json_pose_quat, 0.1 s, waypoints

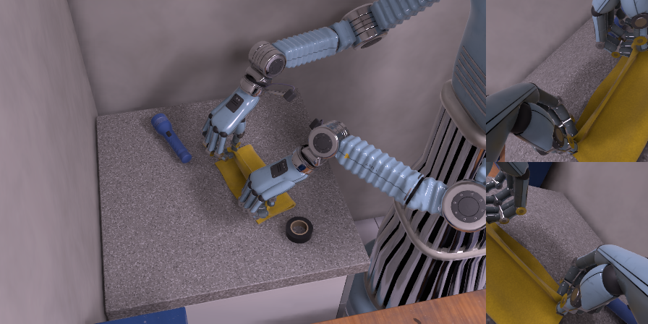R 609 -128 914, -17 -8 -98, 88 44 -19, 3, tips 17 81 125, 24 100 127, 6 102 127, -11 97 122, -28 100 106. L 562 52 913, -20 2 -98, -98 9 20, 3, tips 17 -80 125, 24 -99 127, 7 -100 127, -11 -96 122, -27 -99 106. Camera 773 811 1935, -13 -65 -75, -98 20 0
{"right": {"position": [0.609, -0.128, 0.914], "rotation": [0.051, -0.524, -0.847, 0.079], "gripper": 0.003, "thumb": [0.017, 0.081, 0.125], "index": [0.024, 0.100, 0.127], "middle": [0.006, 0.102, 0.127], "ring": [-0.011, 0.097, 0.122], "little": [-0.028, 0.100, 0.106]}, "left": {"position": [0.562, 0.052, 0.913], "rotation": [0.068, 0.670, -0.735, -0.074], "gripper": 0.003, "thumb": [0.017, -0.080, 0.125], "index": [0.024, -0.099, 0.127], "middle": [0.007, -0.100, 0.127], "ring": [-0.011, -0.096, 0.122], "little": [-0.027, -0.099, 0.106]}}

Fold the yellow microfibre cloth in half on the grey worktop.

{"right": {"position": [0.615, -0.125, 0.902], "rotation": [0.046, -0.524, -0.847, 0.079], "gripper": 0.000, "thumb": [0.017, 0.084, 0.124], "index": [0.025, 0.099, 0.127], "middle": [0.006, 0.101, 0.127], "little": [-0.027, 0.100, 0.106]}, "left": {"position": [0.569, 0.055, 0.901], "rotation": [0.069, 0.670, -0.735, -0.078], "gripper": 0.001, "thumb": [0.017, -0.081, 0.125], "index": [0.024, -0.098, 0.127], "little": [-0.027, -0.100, 0.106]}}
